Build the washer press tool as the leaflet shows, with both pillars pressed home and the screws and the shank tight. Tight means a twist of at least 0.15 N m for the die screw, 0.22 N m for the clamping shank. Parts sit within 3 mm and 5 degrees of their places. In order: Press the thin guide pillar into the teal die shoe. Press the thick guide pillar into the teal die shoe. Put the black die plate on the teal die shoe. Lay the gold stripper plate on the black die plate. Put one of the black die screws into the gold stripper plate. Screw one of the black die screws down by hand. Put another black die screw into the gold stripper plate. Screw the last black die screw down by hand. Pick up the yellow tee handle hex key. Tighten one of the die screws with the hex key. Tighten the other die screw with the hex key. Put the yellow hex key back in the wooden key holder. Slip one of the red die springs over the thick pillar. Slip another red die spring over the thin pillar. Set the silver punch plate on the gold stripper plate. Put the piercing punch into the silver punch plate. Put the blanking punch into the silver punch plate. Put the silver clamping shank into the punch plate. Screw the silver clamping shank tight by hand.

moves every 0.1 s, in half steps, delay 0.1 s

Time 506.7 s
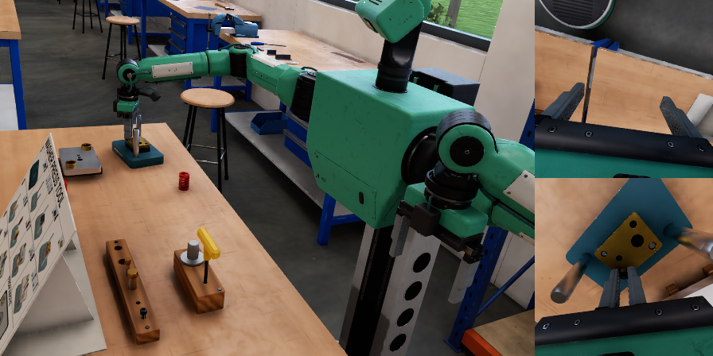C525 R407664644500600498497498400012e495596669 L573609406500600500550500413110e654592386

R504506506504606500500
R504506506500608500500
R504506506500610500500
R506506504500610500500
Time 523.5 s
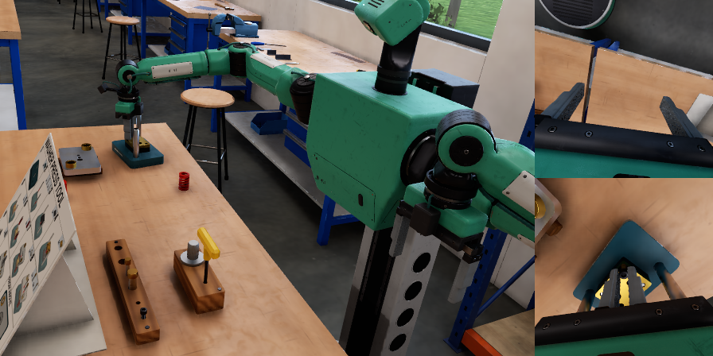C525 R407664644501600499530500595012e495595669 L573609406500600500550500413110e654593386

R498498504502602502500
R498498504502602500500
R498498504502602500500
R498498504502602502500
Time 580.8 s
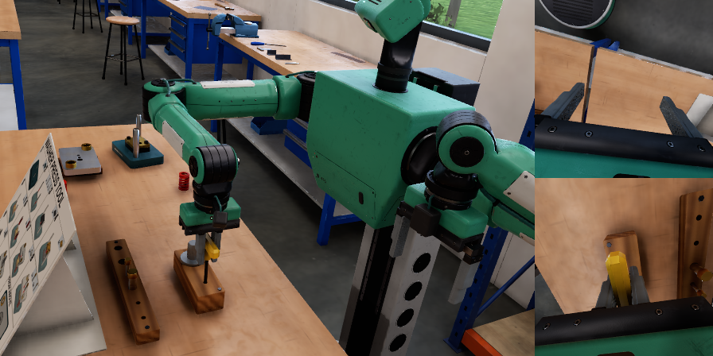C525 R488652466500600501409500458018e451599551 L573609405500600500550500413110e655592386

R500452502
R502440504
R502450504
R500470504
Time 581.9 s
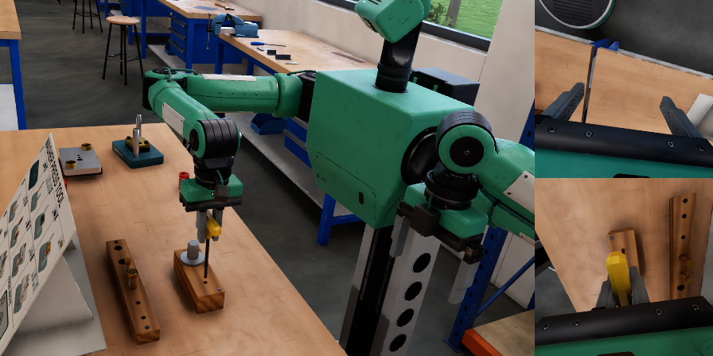C525 R488641466500600501409500458018e451592551 L573609405500600500550500413110e655592386

hold
hold
hold
R500488506
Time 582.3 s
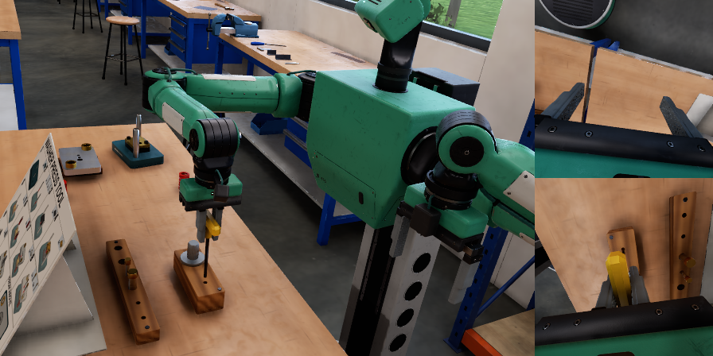C525 R488641467500600501409501458018e451592551 L573609405500600500550500413110e655592386

R497476512
R494462530498496500500
R488452551500492500500
R479456575500488500500
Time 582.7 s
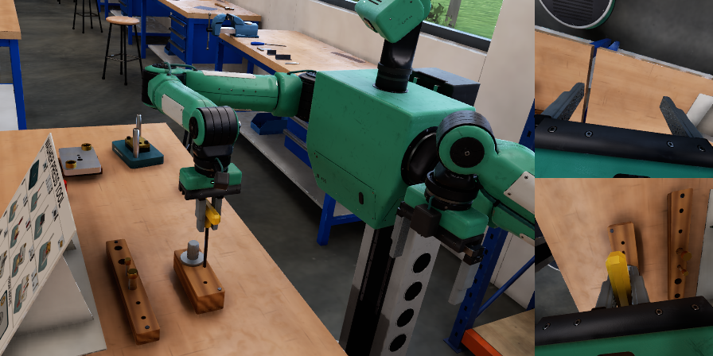C525 R486633472500600500411500455018e449589557 L573609405500600500550500413110e655592386

R468468590500486500500
R463480602500484500500
R460486605502482500500
R458492607502482500500
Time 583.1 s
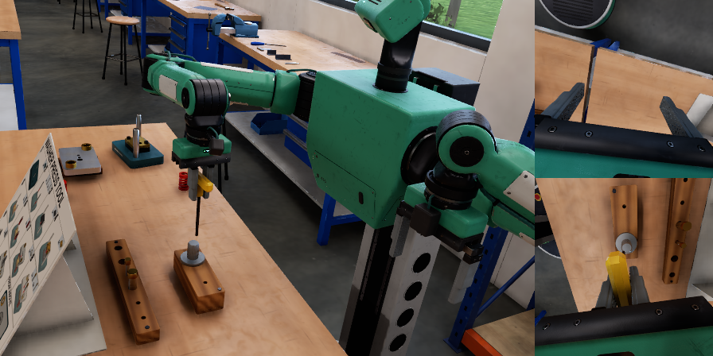C525 R477628496500600500418500443018e446588579 L573609406500600500550500413110e655592386

R458494607502482500500e504504615
R460494607500482498500e514502617
R460494607500482500500e520506616 Le496500498
R458496607502482500500e526510612
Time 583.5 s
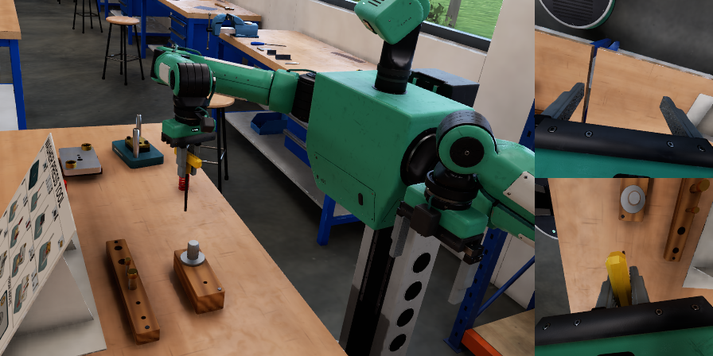C525 R468627519500600500427499432018e448590605 L573608405500600500550500414110e655593386

R456496609502482500500
R458500611502482500500
R460498613500480500500
R460500611500480500500
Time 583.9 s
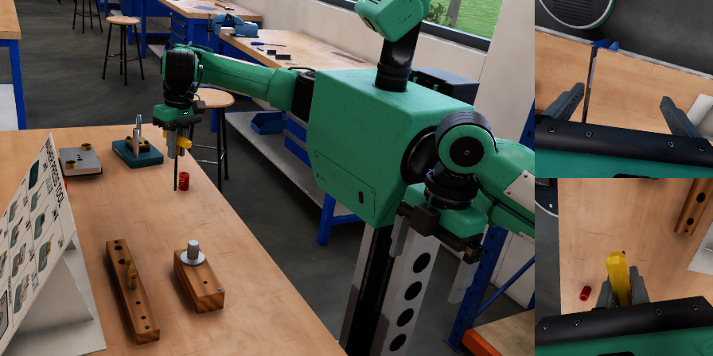C525 R458627543500600500438500422018e458592631 L572609406500600500550500413110e655592386

R462500612502482500500
R462498612502482500500
R462498610500482500500
R460496607500482500500
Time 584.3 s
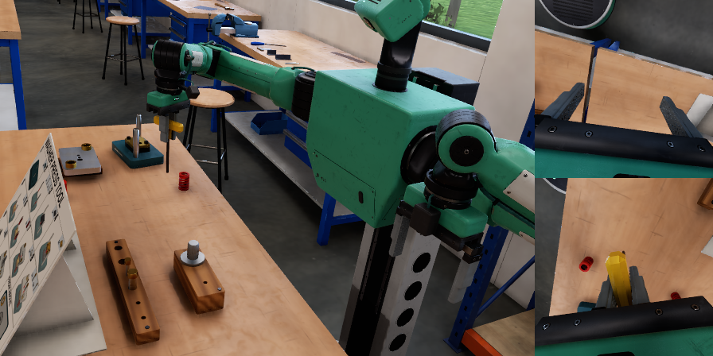C525 R449627567500600500449500414018e473594652 L572609406500600500550500413110e655592386

R457496603502482500500
R458498605502482500500
R464500606500482502500
R462498608500482502500
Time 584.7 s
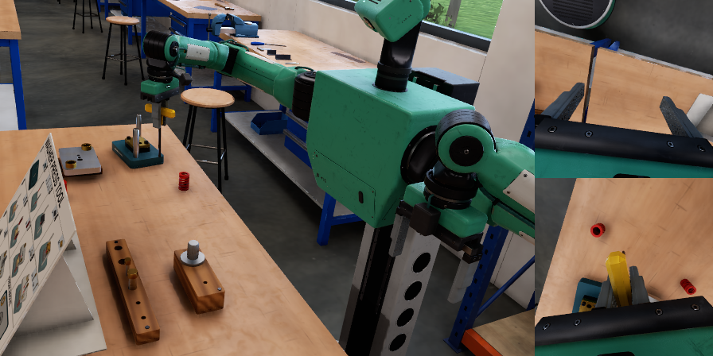C525 R440627591500600500462500408018e489594665 L572609406500600500550500413110e655592386

R458496609502482500500
R458498609502482500500e544504525
R460498611500482502500e542504523
R462498612500482502500e535504519 Le496500498
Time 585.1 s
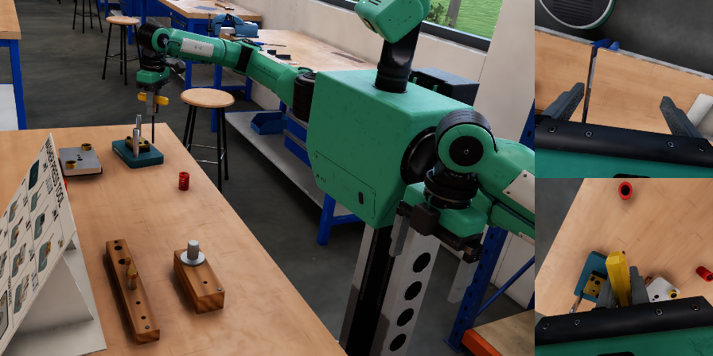C525 R431627612500600500473500404018e500594672 L572609406500600500550500413110e654593386

R462498606502482500500
R465502594502484500500
R468506580502486500500
R476514560502490502500
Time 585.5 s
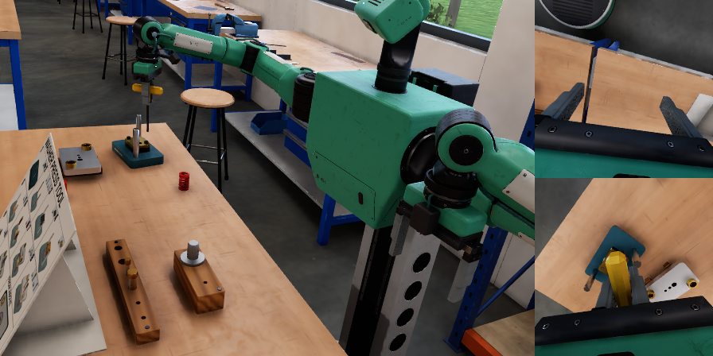C525 R423628633501600500485500401018e504594674 L572609406500600500550500413110e654593386

R485520543502492502500
R494522522
R500518504
R502508498
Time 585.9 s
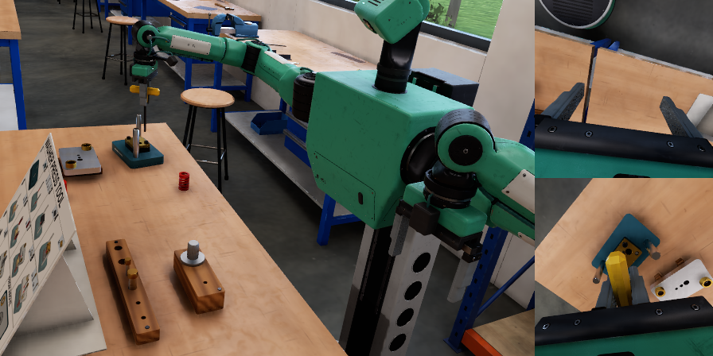C525 R421633639500600501489501401018e506593675 L572609406500600500550500413110e654593386

R502500498
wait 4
R504496496
hold
hold
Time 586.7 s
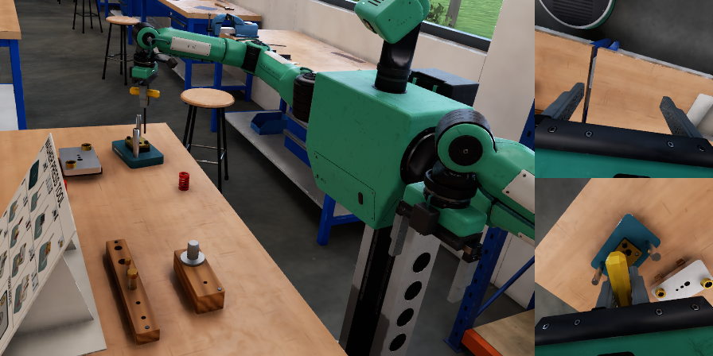C525 R421633639500600501489501401018e506593675 L572609406500600500550500413110e654593386

hold
R506504500498502500500
R508512499
R510516497500504500500
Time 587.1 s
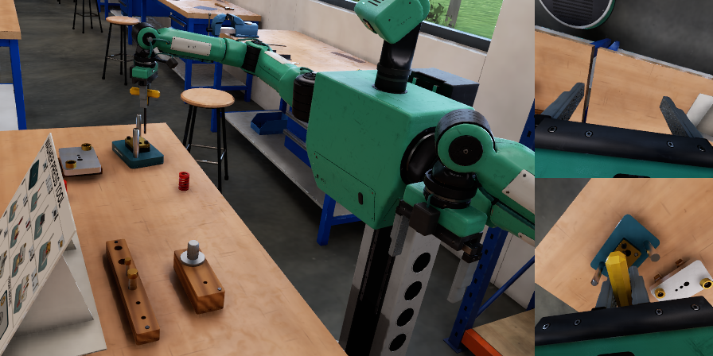C525 R421634639500600500488500401018e506593675 L572609406500600500550500413110e654593386

R510518497
R506516498
R504510498
R502504498
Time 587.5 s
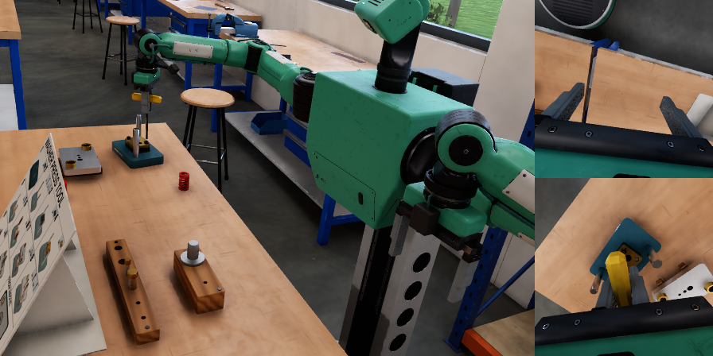C525 R423639638500600500486500401018e507593675 L572609406500600500550500413110e654593386

R502500500
hold
hold
R502500500
R500502502
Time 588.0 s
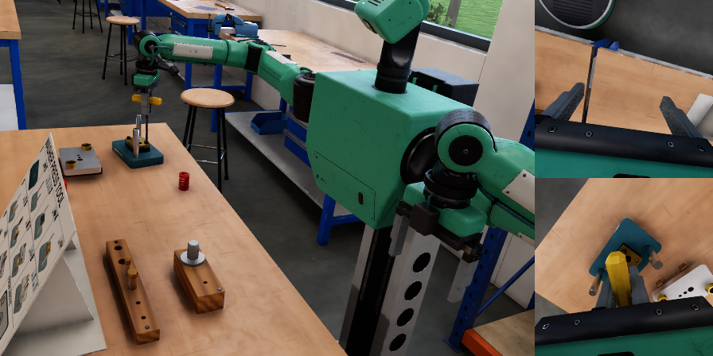C525 R423639638500600500486500401018e507593675 L572609406500600500550500413110e654593386

R502504502
R502506500
R502506500
R502506502502506500500
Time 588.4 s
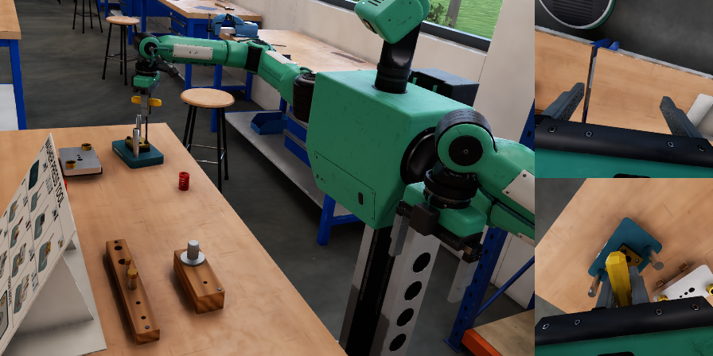C525 R422641638500600500486500401018e508593675 L572609406500600500550500413110e654593386

R502502502502536500500e496506500
R502502500500568500500e498508500
R502502500500582500500
R502502500500584500500
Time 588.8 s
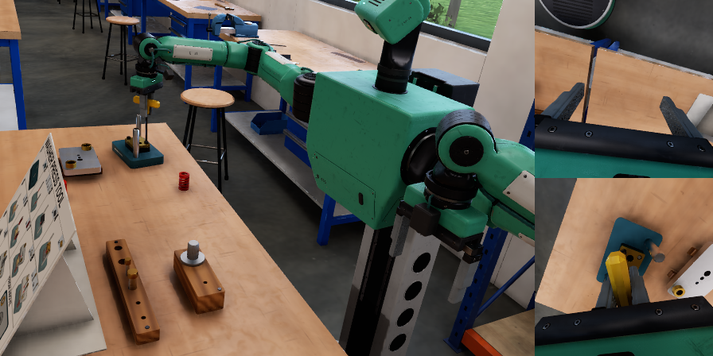C525 R422641638500600500440500420018e507594675 L572609406500600500550500413110e654593386

R502502500500584500500
R502502500500584500500
R502502500500584500500
R502502500500584500500
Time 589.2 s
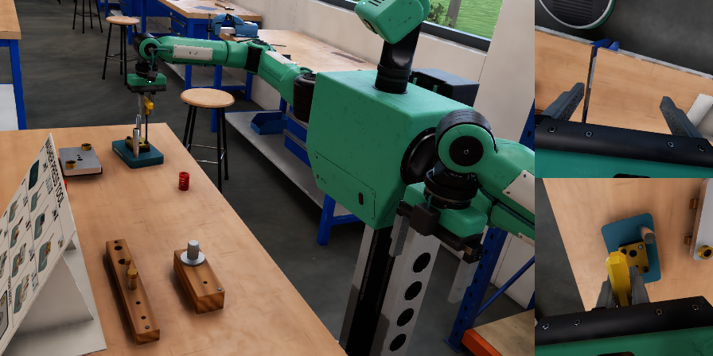C525 R422641638500600501404500471018e507593675 L572609406500600500550500413110e654593386

R502502500500584500500e500506500 Le500498500
R502502500500584500500
R502502500500584500500
R502502500500582502500
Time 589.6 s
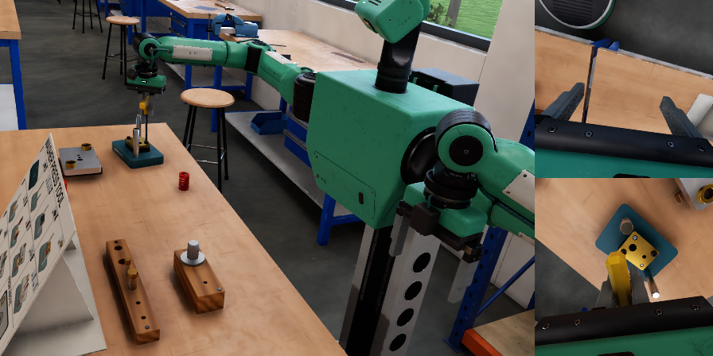C525 R422641638500600501406500533018e507593675 L572609406500600500550500413110e654592386

R502502500500574502500
R500502500500562500500
R500502500500558500500
R500502498500552502500
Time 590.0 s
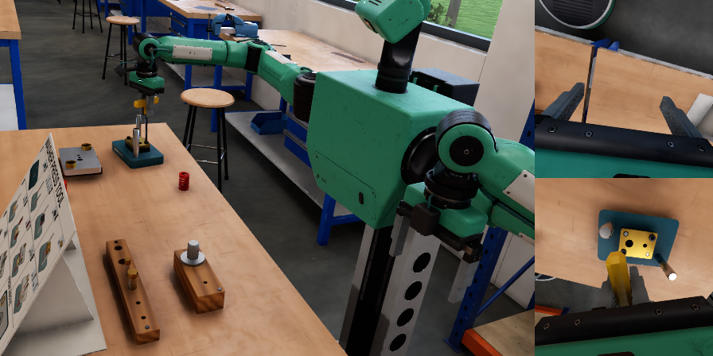C525 R422641638501600501430500572018e507593675 L572609406500600500550500413110e654592386

R500502500498534502500
hold
hold
R500502498500490500500
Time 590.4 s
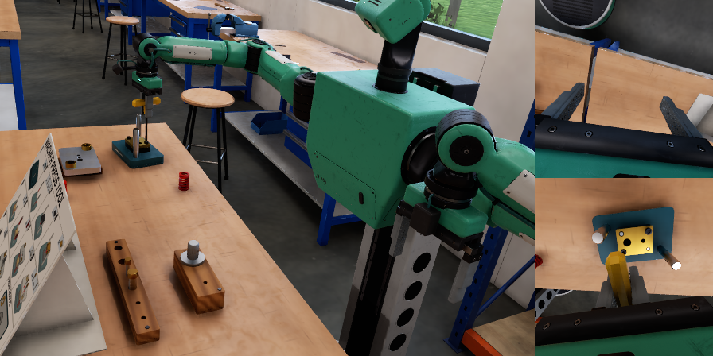C525 R422641638500600501437500578018e507593675 L573609406500600500550500413110e654592386

R500502500500478500500e500508500 Le500498500
R500494500498482502500
R500484500498492502500
R496468502500490502500
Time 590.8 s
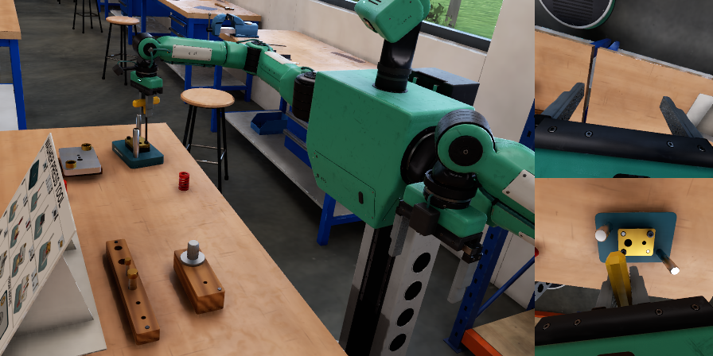C525 R422639638501600500428500569018e507594675 L572609406500600500550500413110e654592386

R492460503500480502500
R481462509500462500500
R471466510500444500500
R465472512500436500500
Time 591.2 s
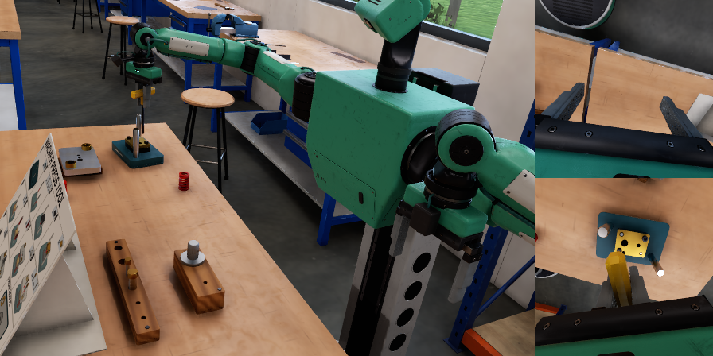C525 R418632640500600500412500547018e503594673 L572609406500600500550500414110e655592386

R463476511500434500500
R465482514500434500500
R467490514500436500500
R475504512500450502500
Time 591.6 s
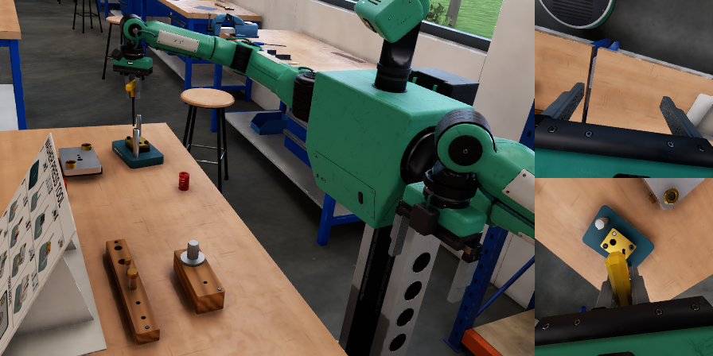C525 R409629643501600500400501500018e496594670 L572609406500600500550500413110e655592386

R483514507502466502500
R494518506502482500500
R500516502500494500500
R504508500
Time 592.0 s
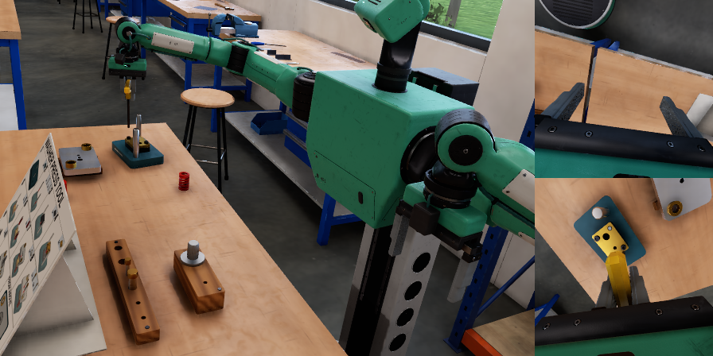C525 R407633644500600500401500483018e495594669 L572609406500600500550500413110e655592386

R504500500
hold
hold
R502504500
R502510500500502500500
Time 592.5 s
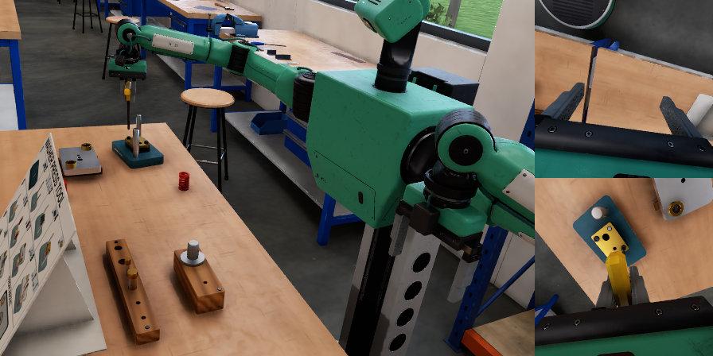C525 R407634644500600500401500483018e495594669 L572609406500600500550500413110e655592386

R504516500500504500500
R504518500
R504514500
R504510500
